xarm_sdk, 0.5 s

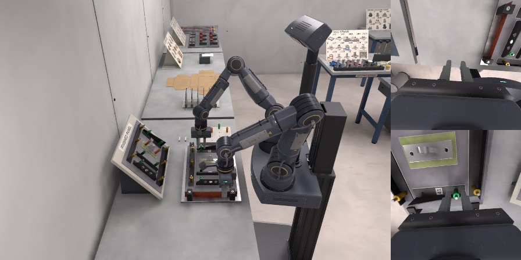R 462 -139 939, 1 0 -100, 99 13 1, 24. L 299 356 1074, 0 0 -100, 13 -99 0, 22. Base. Camera 255 1279 1966, 14 -83 -54, -99 -15 -3
right.set_servo_cartesian([462.2, -139.3, 938.5, 179.6, 0.1, 97.6])
right.set_gripper_position(183)
left.set_servo_cartesian([299.1, 355.9, 1073.9, -179.9, 0.1, 7.3])
left.set_gripper_position(173)
base.move(0.0, 0.0, 0.0)

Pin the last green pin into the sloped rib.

right.set_servo_cartesian([461.2, -142.4, 961.3, 179.9, 0.0, 97.6])
left.set_servo_cartesian([299.2, 355.9, 1073.8, -179.9, 0.1, 7.3])
base.move(0.0, -0.1, 0.0)
